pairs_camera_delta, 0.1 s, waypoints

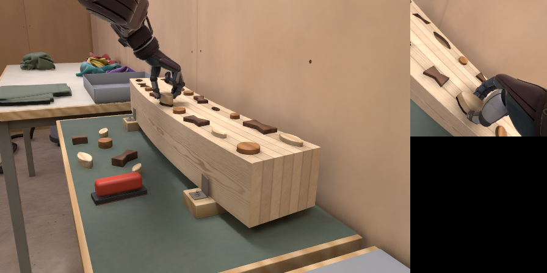R -100 -108 962, -1 95 30, 90 -12 41, 26, tips 13 19 104, 21 57 105, 5 57 105, -8 36 47, -18 35 43. Base. Camera 1126, 1 -95 -31

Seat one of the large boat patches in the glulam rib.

position x=-1 y=+0 z=-1 rotation rx=+0.4 ry=-0.2 rz=+0.0 grip=-14 thumb thumb_x=+2 thumb_y=+16 thumb_z=-4 index index_x=-1 index_y=-7 index_z=-2 middle middle_x=-1 middle_y=-8 middle_z=-3 ring ring_x=+0 ring_y=-1 ring_z=+1 little little_x=+1 little_y=-1 little_z=+1 | base forward=+0 left=+0 turn_left=+0.0
